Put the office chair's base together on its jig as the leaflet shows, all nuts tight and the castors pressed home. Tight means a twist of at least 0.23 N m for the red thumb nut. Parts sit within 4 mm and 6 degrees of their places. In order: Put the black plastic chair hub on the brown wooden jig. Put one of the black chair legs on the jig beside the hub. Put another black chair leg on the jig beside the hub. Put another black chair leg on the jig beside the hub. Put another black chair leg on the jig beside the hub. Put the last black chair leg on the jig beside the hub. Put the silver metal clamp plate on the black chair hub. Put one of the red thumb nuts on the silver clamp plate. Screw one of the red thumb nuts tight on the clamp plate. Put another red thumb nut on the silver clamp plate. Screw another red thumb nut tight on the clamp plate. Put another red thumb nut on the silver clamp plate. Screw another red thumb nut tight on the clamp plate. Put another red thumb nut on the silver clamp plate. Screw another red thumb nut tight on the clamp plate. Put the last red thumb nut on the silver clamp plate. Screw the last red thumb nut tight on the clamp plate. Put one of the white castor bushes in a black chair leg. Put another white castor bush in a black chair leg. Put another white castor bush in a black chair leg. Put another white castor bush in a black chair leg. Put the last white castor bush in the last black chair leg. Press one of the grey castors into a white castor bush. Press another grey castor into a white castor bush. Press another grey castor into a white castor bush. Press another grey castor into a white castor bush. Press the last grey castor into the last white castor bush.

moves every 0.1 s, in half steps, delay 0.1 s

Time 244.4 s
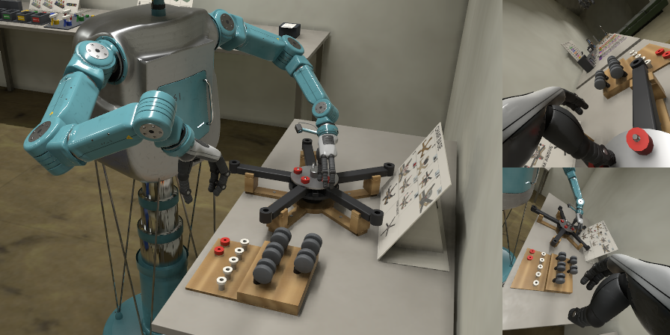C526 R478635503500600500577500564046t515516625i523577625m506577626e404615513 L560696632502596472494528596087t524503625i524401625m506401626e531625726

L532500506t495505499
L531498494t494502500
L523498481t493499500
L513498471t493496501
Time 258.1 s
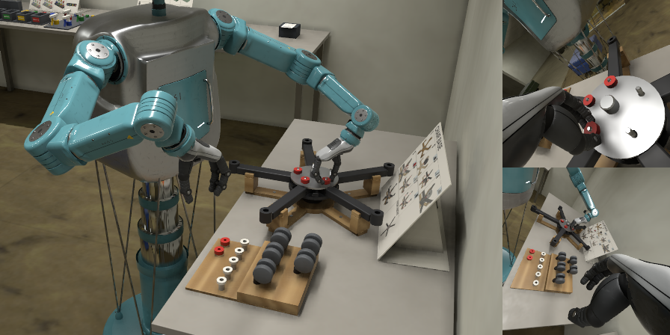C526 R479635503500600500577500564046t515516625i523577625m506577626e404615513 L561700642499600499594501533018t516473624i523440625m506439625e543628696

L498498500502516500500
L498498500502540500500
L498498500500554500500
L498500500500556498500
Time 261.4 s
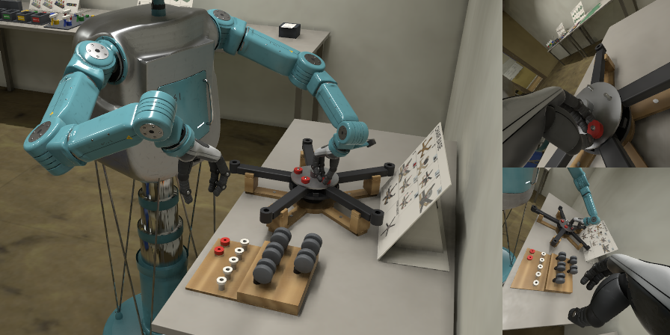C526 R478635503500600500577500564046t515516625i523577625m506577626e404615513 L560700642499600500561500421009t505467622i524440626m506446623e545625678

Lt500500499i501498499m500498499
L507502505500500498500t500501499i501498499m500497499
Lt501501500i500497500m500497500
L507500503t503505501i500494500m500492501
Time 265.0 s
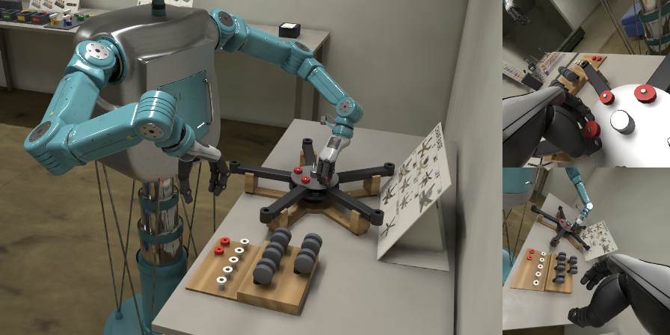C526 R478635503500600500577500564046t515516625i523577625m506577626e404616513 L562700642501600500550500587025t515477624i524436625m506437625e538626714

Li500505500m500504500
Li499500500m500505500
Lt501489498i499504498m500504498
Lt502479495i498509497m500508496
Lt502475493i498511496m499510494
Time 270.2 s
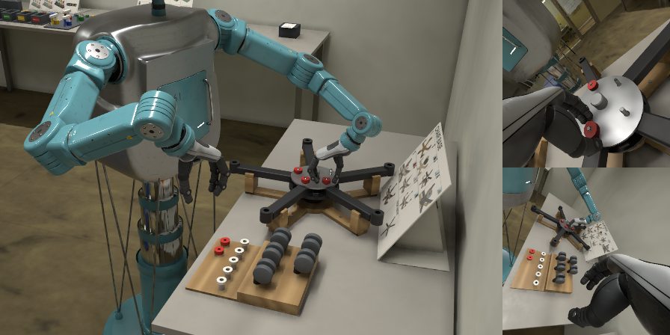C526 R478635503500600500577500564046t515516625i523577625m506577626e404615513 L561700643500600500599500487037t515479625i523428625m507427625e544628685

L464450470500480500500e505484527
L435462447500462502500e499496529
L415474431500446502500
L406478422500434500500
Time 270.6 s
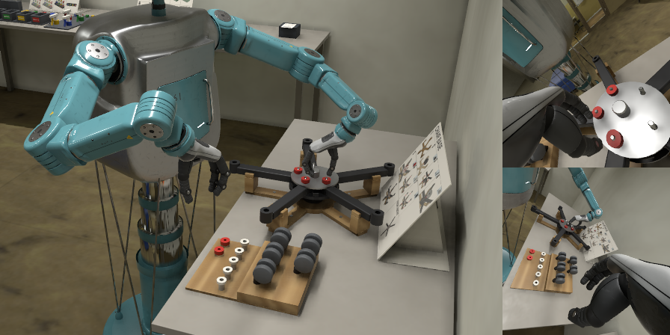C526 R478635503500600500577500564046t515516625i523577625m506577626e404616513 L554691636501600500600499500037t515479625i523428625m507427625e545625691

L401486419498424500500
L401496417498420500500
L403502419498418502500
L404506423498418502500
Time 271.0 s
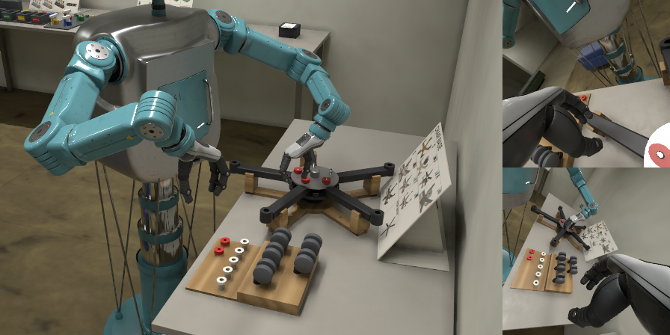C526 R478635503500600500577500564046t515516625i523577625m506577626e404616513 L536688622501600501590498544037t515479625i523428625m507427625e543628697

L406508426498420500500
L409510428496424501500
L408514426496422501500
L405520418496418501500e436596433
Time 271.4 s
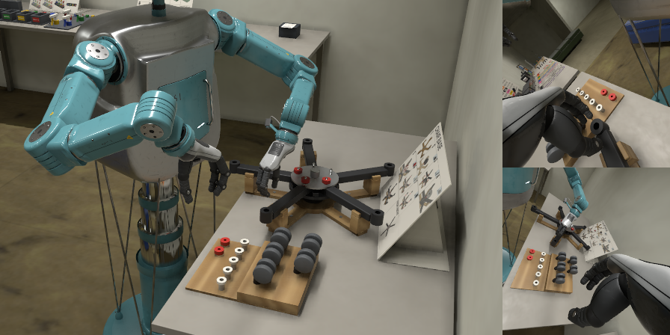C526 R478635503500600500577500564046t515516625i523577625m506577626e404616513 L517689606501600502551498586037t515479625i523428625m507427625e540634694

L404526413496418499500
L406530414498424498500
L416536424498432498500
L428548441498442498500
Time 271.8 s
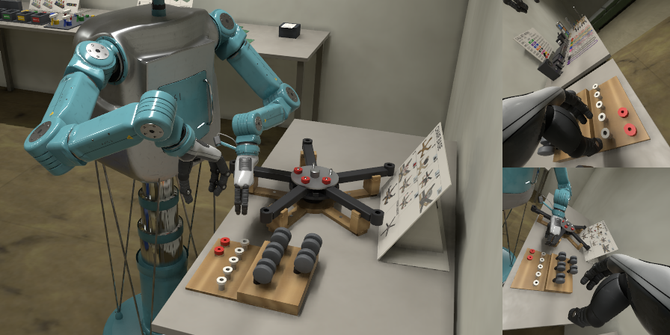C526 R478635503500600500577500564046t515516625i523577625m506577626e404616513 L495695588499600501491499600037t515479625i523428625m507427625e523654677

L447560457498456498500
L471566475500468498500
L488552488500480498500
L495528495
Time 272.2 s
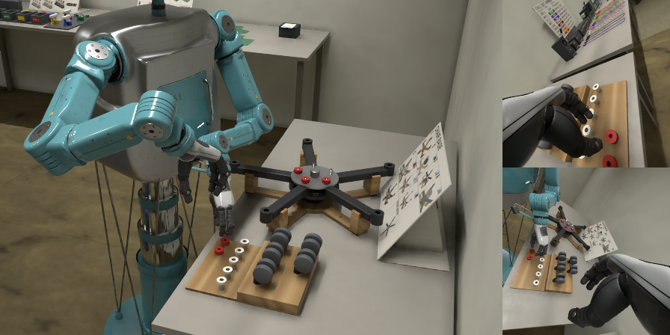C526 R478635503500600500577500564046t515516625i523577625m506577626e404616513 L483706578499600500458499591037t515479625i523428625m507427625e504664667

hold
hold
hold
L496520503e500500502
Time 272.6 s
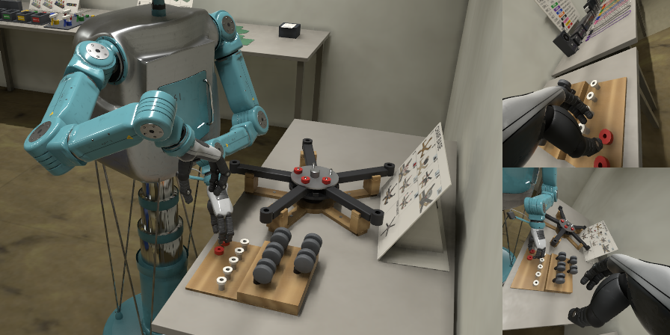C526 R478635503500600500577500564046t515516625i523577625m506577626e404616513 L483710577499600500454500589037t515479625i523428625m507427625e502665667

L493540505e494502503
L495550505e489504504
L496548503500500498500e488506502
L500540500
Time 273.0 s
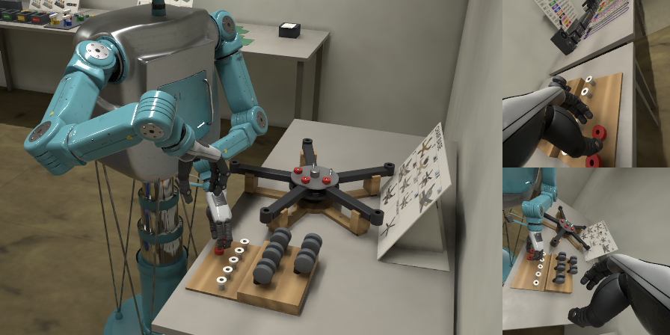C526 R478635503500600500577500564046t515516625i523577625m506577626e404615513 L482716578500600500455500589037t515479625i523428625m507427625e501665667

L500530498
L500516500
L500506500
hold
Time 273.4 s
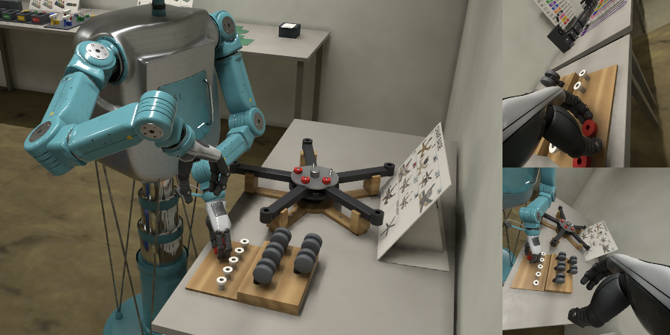C526 R478635503500600500577500564046t515516625i523577625m506577626e404616513 L482723578501600500455500589037t515479625i523428625m507427625e499666667

Lt500497500i500502500m500503500
Lt500495500i500504500m500505500
Li500504500m500505500
Lt500494500i500504500m500505500
Lt501494500i500504500m500505500
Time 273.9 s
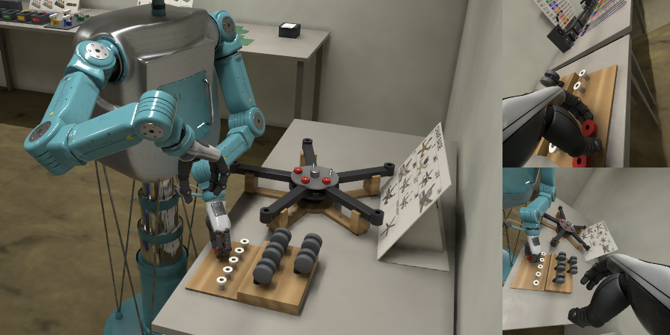C526 R478635503500600500577500564046t515516625i523577625m506577626e404616513 L482723578500600500455500589031t515478625i523431625m507431625e499666667

Lt501493500i500504500m500505500
Lt501493499i500504500m500505500
Lt500492499i500504500m500505500
Lt500497499i500504500m500500499
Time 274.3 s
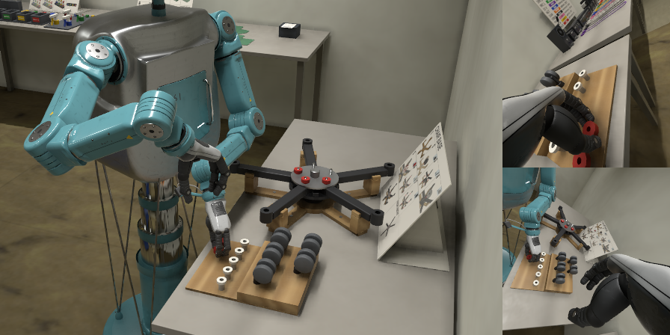C526 R478635503500600500577500564046t515516625i523577625m506577626e404616513 L482722578500600500455500589024t515475625i523436625m507437626e499666667

Li500505500
Lt501493499i500501500m500504499
Lt501489498i500502499m500506499
Lt501485496i499503498m499507498
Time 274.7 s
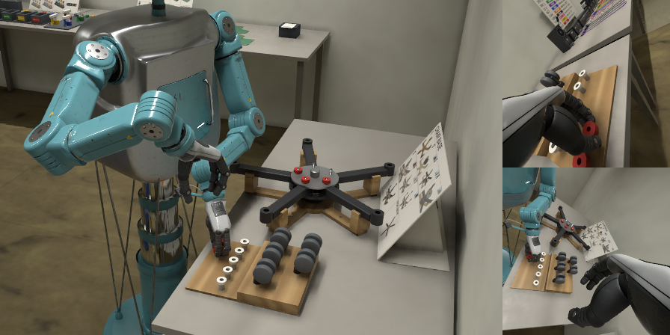C526 R478635503500600500577500564046t515516625i523577625m506577626e404616513 L482723578500600500455500589022t515475625i524439626m507437625e499666667

L502498502500498500500t501486497
L505474503500496500500t501486497i499504499m500507498
L509442506500492500500i499505499
L522422518500484500500
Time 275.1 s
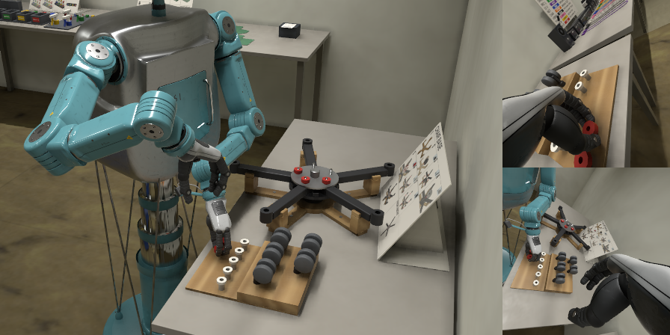C526 R478635503500600500577500564046t515516625i523577625m506577626e404616513 L482722578500600500454500589020t515473625i524438625m506438626e500666668

L535414536500476500500e520496521
L555416553500468500500e526494532
L574422565500462500500e528494539
L586434577502458500500e528494550
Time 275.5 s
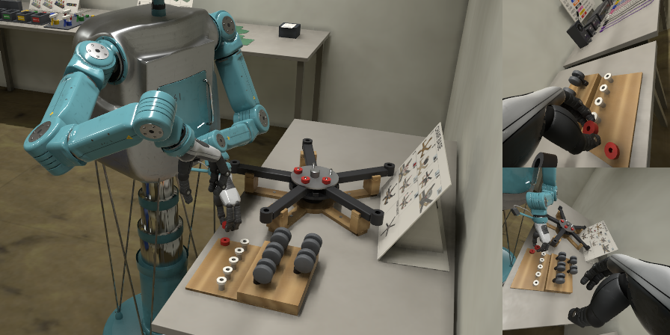C526 R478635503500600500577500564046t515516625i523577625m506577626e404615513 L487705583500600499442500582020t515473625i524438625m507437626e504665672

L594446586502456498500e527494556
L599458591502454498500e526490562
L600466595502452500500e525488565
L600474595500450500500e521484565
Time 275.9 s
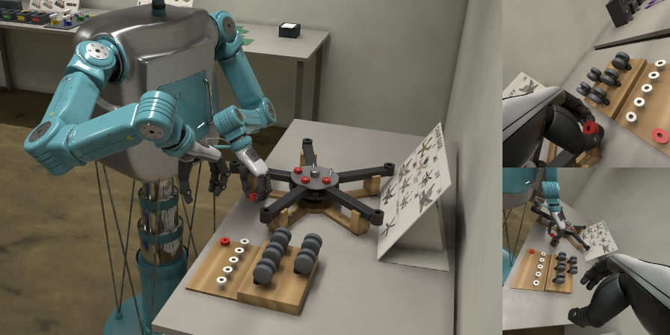C526 R478635503500600500577500564046t515516625i523577625m506577626e404616513 L509691602500600499418501557020t515473625i524438625m507437626e510664684

L598480595500450500500e519482566
L598484595502450498500e516480564
L598488595502450500500t501488497m499508496e514478561
L597490593500452500500e511474559
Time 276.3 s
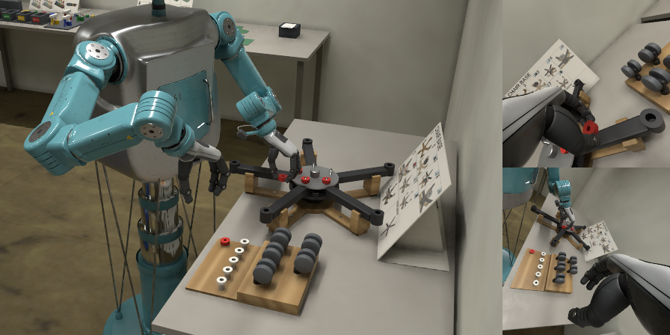C526 R478635503500600500577500564046t515516625i523577625m506577626e404616513 L529686622500600499403501525020t515473625i524438625m507437626e514660698

L595494592500454498500e511472557
L593500590502458498500
L592504586502462500500
L584512579500466500500
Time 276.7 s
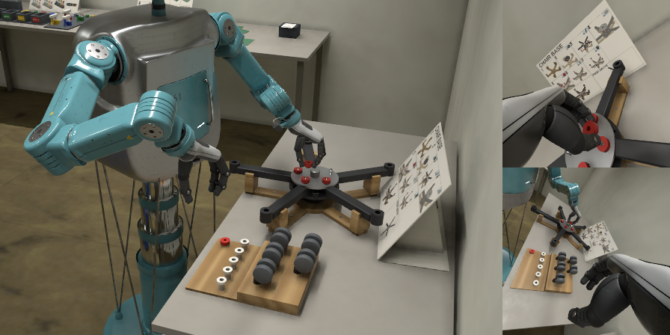C526 R478635503500600500577500564046t515516625i523577625m506577626e404616513 L549685642501600499400501492020t515473625i523438625m506438626e516654711

L575520571500472498500
L555532553500480498500
L533538534500486500500
L516526517
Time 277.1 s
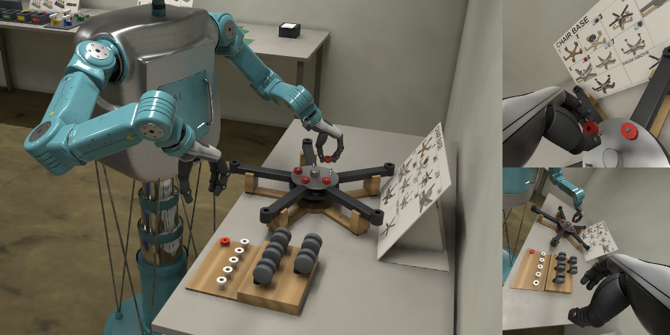C526 R478635503500600500577500564046t515516625i523577625m506577626e404616513 L564688655501600499404501473020t515473625i523438625m506438626e516651718

hold
L500500502502500498500
hold
hold
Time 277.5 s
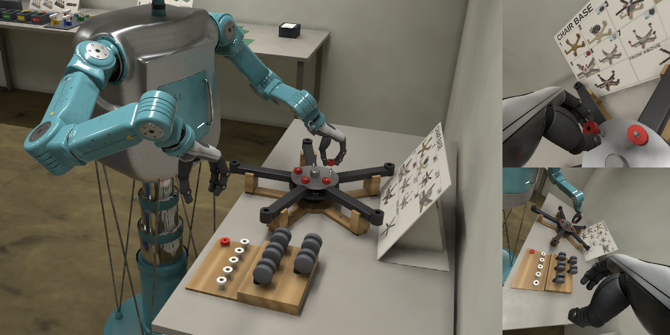C526 R478635503500600500577500564046t515516625i523577625m506577626e404616513 L567693659501600499405501468020t515473625i523438625m506438626e515651719

L500500498
Lt499488497m500507498
hold
hold
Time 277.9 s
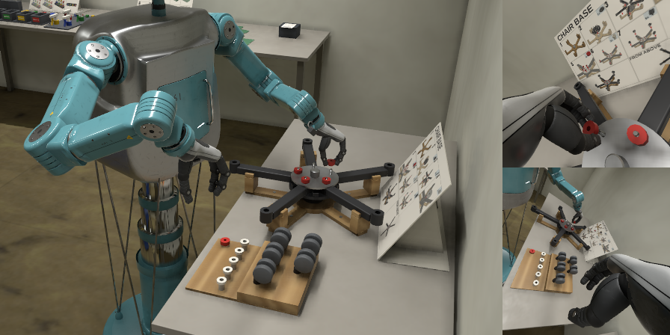C526 R478635503500600500577500564046t515516625i523577625m506577626e404616513 L567693658501600499405501468020t515473625i523438625m507437626e515651719

L503510495504500499500
L505516493508500498500e509504484
L503514493
L502506498
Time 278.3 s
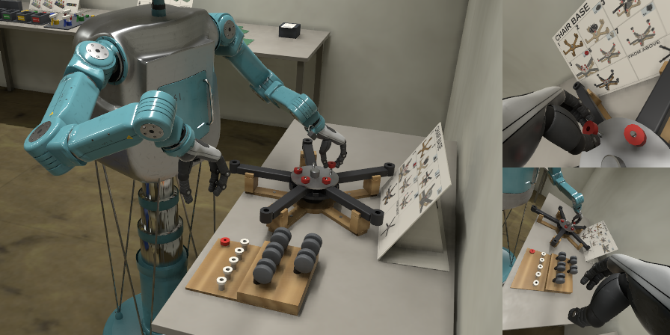C526 R478635503500600500577500564046t515516625i523577625m506577626e404616513 L568694658502600502405502468020t514473625i523438625m507437626e515652717

L500504500
L500506500t502488497m499509496
L500508500
L500510500
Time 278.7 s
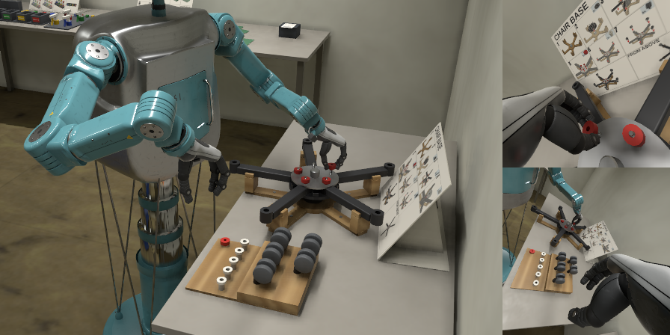C526 R478635503500600500577500564046t515516625i523577625m506577626e404616513 L568696657502600503405503468017t515471624i523439625m506438626e516652716

Lt501491498i500503499m500506498
Lt500492498
Lt500491498i500503499m500506498
hold
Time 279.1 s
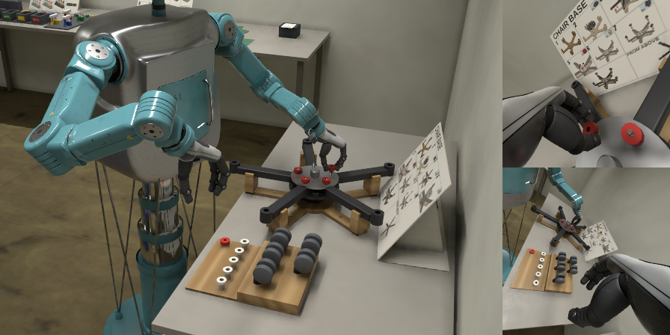C526 R478635503500600500577500564046t515516625i523577625m506577626e404616513 L568697658502600503405503468019t515473625i524439625m507438626e515652716

L500502500t500489497
L500506500t500487497m499507497
L500510498i499504499
L500510498m500508497
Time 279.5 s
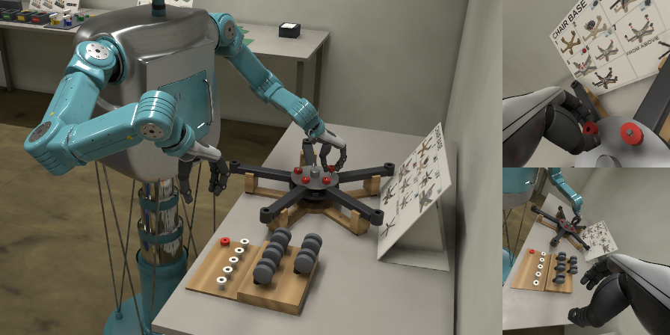C526 R478635503500600500577500564046t515516625i523577625m506577626e404616513 L568698657502600503405503468019t515473625i524439625m506438626e515652716

L500510500502508500500
L500508500502548500500
L500504498500592500500
L498504498498616500500t501486497e521394598
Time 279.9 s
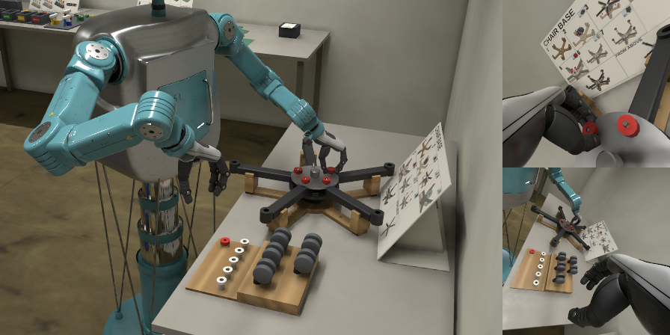C526 R478635503500600500577500564046t515516625i523577625m506577626e404616513 L568699657503600504400503491019t514473625i524440625m507438626e515650720

L498504500498618500500t502484496i499504498m499509496
L498504500498606502500t502482495i499505498
L498504498500594502500
L498502498498584500500
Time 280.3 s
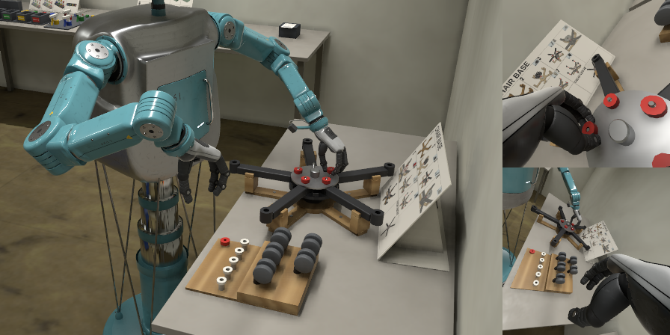C526 R478635503500600500577500564046t515516625i523577625m506577626e404615513 L567700657504600501424502565019t515473625i523440625m506439625e520629736

L500502500498570500500
L500502500498560500500
L502502500498554500500
L502502500498552500500t500484496i499504499m500508497
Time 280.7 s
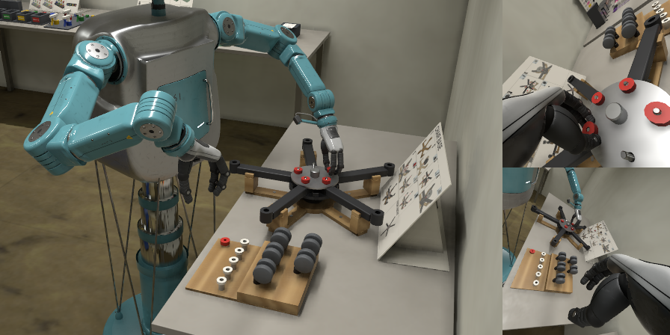C526 R478635503500600500577500564046t515516625i523577625m506577626e404615513 L567700657504600499464502593019t516473625i523440625m506439625e526619736

L502500498498538500500t499493499i500502500m500503499
L502500498498518500500t499500500i500501500m500499500
Lt499501500i500499500
Lt500501500i500498500m500498500
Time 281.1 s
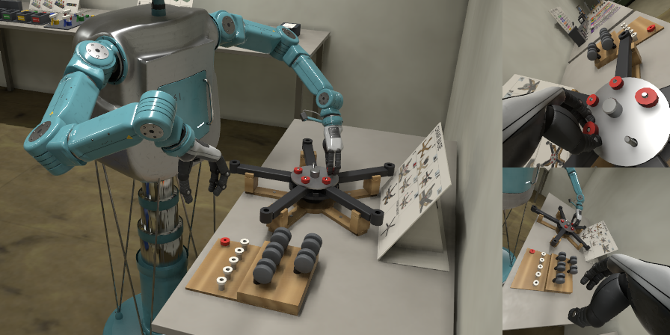C526 R478635503500600500577500564046t515516625i523577625m506577626e404615513 L567699657503600497484503599021t516474625i524439625m506438626e527619734

Lt500501500i500497500m500497500
Lt499503500i500496500m500496500
Lt499506499i500492500m500491500
Li500492500
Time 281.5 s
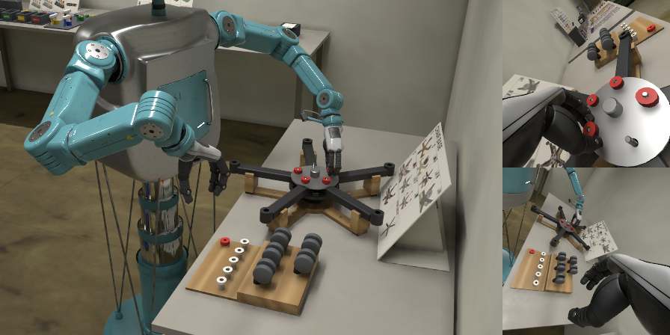C526 R478635503500600500577500564046t515516625i523577625m506577626e404615513 L567700657503600497485503599028t516478625i524435625m506434625e527620734

Lt499502499
Lt499498500
hold
Lt500498500i500499500
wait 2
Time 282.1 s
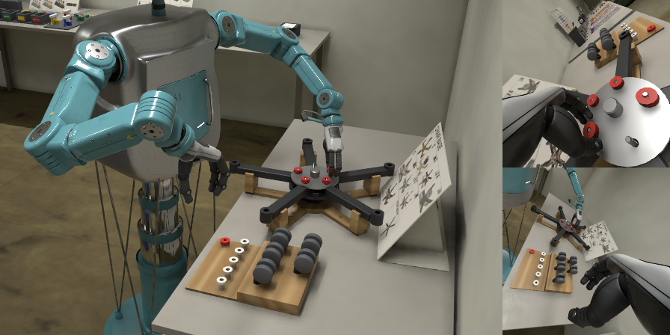C526 R478635503500600500577500564046t515516625i523577625m506577626e404615513 L567700657503600497485503599036t515479624i524428625m506427626e527620734

L501488504505502503500t500501500i500499500m500499500
L501476506505500505500t500503500i500497500m500497500
L500472502501496504500t500506500i500494500m500494500
L499478496492492502500t500503500i500498500m500498500
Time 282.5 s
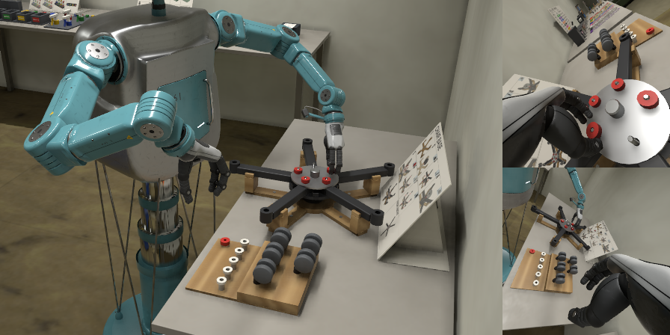C526 R478635503500600500577500564046t515516625i523577625m506577626e404615513 L567696658501600499485501599040t515480624i524426625m506425626e528618734

L502484491485490497500t500506500i500494500m500494500
L504490491479488496500t500502500i500498500m500498500
L504492491477488496500t500507500i500493500m500493500
L502496491478488494500t500502500i500498500m500499500
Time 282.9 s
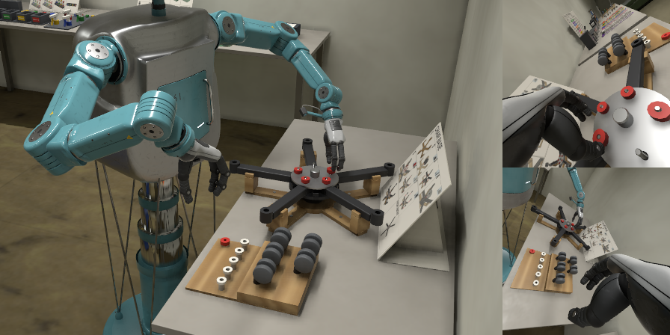C526 R478635503500600500577500564046t515516625i523577625m506577626e404615513 L568693656502599490478511597050t515485624i524421625m506420626e527616736

L504500489480488494500t500507500i500494500m500494500
L504506491483488495500t500510500i500490500m500490500
L504514491489492496500t500515500i500485500m500485500
L504520491t501513500i500488500m500487500
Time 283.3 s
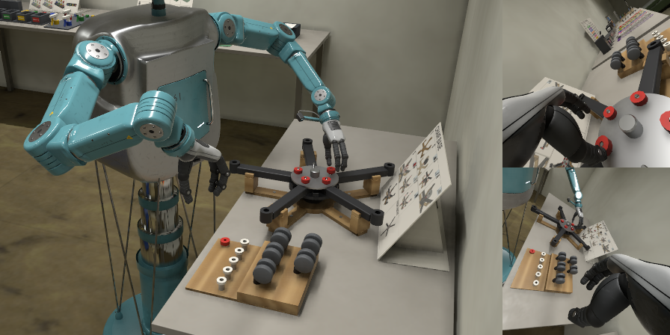C526 R478635503500600500577500564046t515516625i523577625m506577626e404615513 L569693653508596475470526592069t515495625i524411625m506411626e524617738

L518514486i500493500e507520484
L531506482e514520477
L530500474t500501500e516518477
L519500470e512516479
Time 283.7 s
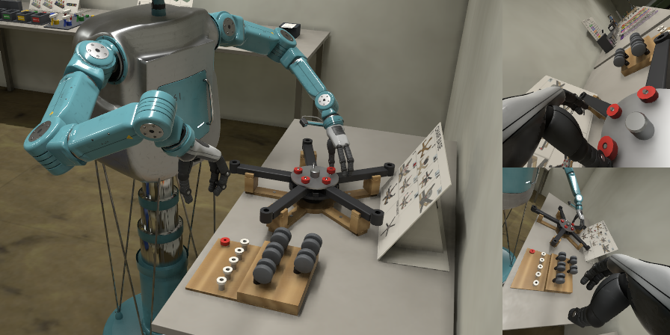C526 R478635503500600500577500564046t515516625i523577625m506577626e404615513 L573696650509596474470527591092t515508624i524401625m506401626e525621735

L504500467t500496501e513510481
L492498467t502493502e511502486
L476498472t504493502e507496495
L466500482t508493502e504490501
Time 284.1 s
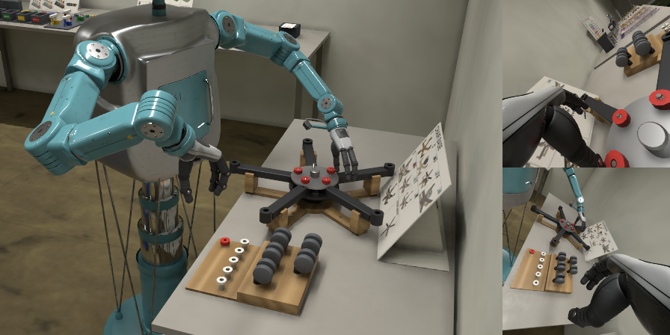C526 R479635503500600500577500564046t515516625i523577625m506577626e404615513 L574695644510596474470527592092t508508623i524401625m506401626e528623731

L463502497t512496502e500486508
L466502513t515501501e495482515
L479504528t511506500
L493504536t506508499
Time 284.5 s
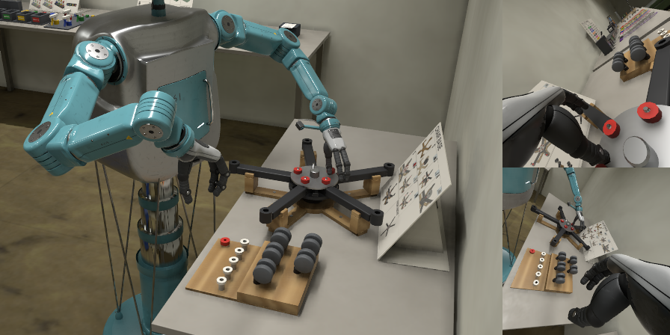C526 R478635503500600500577500564046t515516625i523577625m506577626e404616513 L569695643509596474470528591081t516497626i524401625m506401626e528621732

L506502533t501509498
L517502525t497508498
L527502513
L533500502t493504499
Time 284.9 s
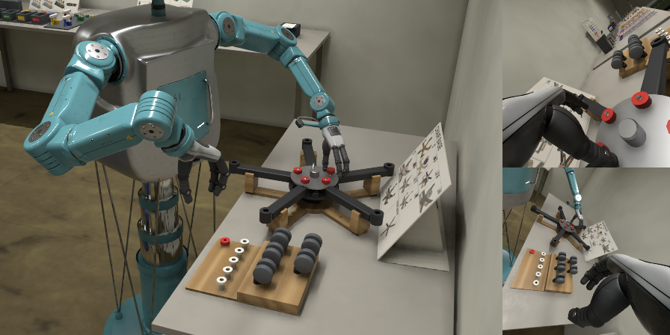C526 R478635503500600500577500564046t515516625i523577625m506577626e404616513 L570696650509596474469527591092t524508624i524401625m506401626e526620736

L528498486t492500500
L522498475t491496501
L508500468t492493502
L494500467t496490503
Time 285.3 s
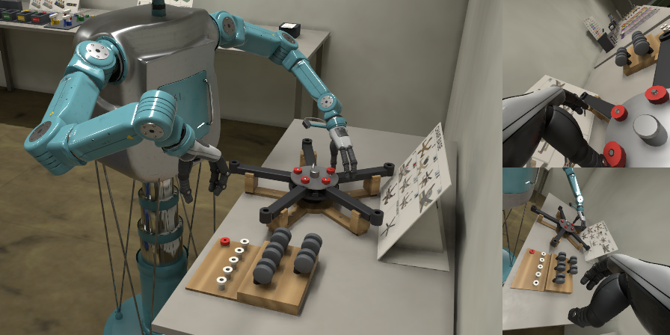C526 R478635504500600500577500564046t515516625i523577625m506577626e404616513 L575696647509596475470527591096t514514622i524401625m506401626e527623733

L479498474498500500500t500489503
L468500484t505490503
L465500499t509494502
L466502513t511500501
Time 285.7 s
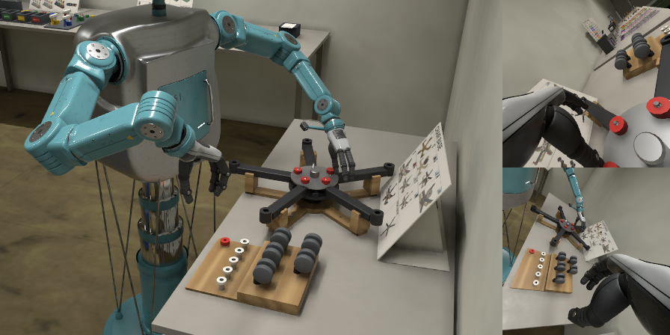C526 R479635503500600500577500564046t515516625i523577625m506577626e404616513 L571696642509596474470528591083t506499625i524401625m506401626e528623731

L477504527t511505499
L488506535t508509498
L505504536t503514497
L520502531t497516497
